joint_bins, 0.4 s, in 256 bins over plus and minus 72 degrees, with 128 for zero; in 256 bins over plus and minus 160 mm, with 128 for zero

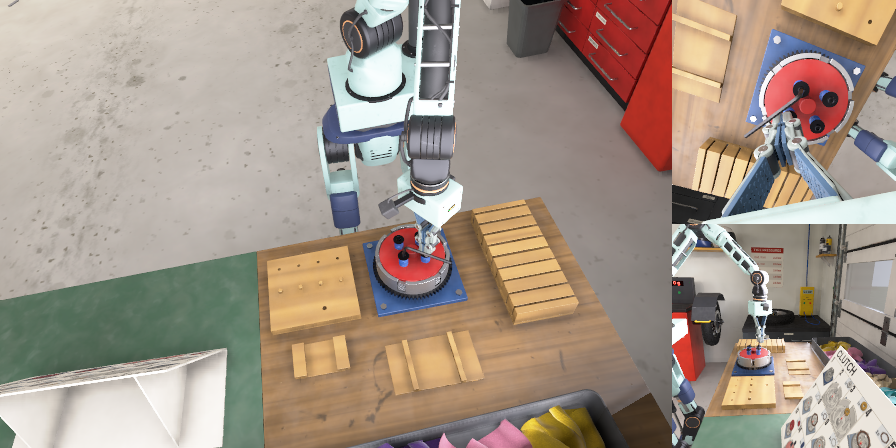R joints -29 32 -34 109 24 47 37, 493 14 136, -1 0 -100, -82 -58 1, 0. Torso joints 430. Base. Camera 1024 -135 903, -63 -2 -77, 13 98 -13

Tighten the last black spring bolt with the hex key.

146 131 131 120 127 131 102 0 128 128 128 128
